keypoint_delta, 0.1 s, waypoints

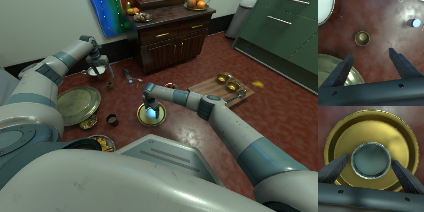R -56 726 424, 0 100 0, 69 0 -73, 115. L -425 580 675, 0 100 0, 100 0 5, 92. Camera 742, 0 83 56, 100 0 0

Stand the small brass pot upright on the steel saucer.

R501484499499500501499501501 L499500499
